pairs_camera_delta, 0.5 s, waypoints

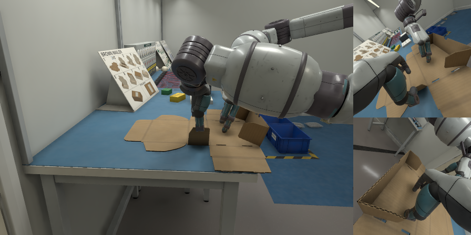R 176 21 891, -25 91 34, -9 33 -94, 46, tips 21 13 153, 21 103 154, 9 54 93. L 71 20 745, 1 90 43, -7 43 -90, 30, tips 24 -24 136, 24 -95 139, 8 -54 93. Base. Camera 332, 0 -95 -32

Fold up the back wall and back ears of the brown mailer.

R: position x=+0 y=+13 z=+5 rotation rx=-0.2 ry=+0.0 rz=-0.6 grip=-1 thumb thumb_x=+4 thumb_y=+2 thumb_z=+0 index index_x=+1 index_y=+4 index_z=+0 middle middle_x=+0 middle_y=+0 middle_z=+0 | L: position x=-2 y=+5 z=+3 rotation rx=+0.4 ry=+0.1 rz=-0.2 grip=+39 thumb thumb_x=-7 thumb_y=+29 thumb_z=+18 index index_x=-2 index_y=-32 index_z=+15 middle middle_x=+0 middle_y=+0 middle_z=+0 | base forward=+0 left=+0 turn_left=+0.0
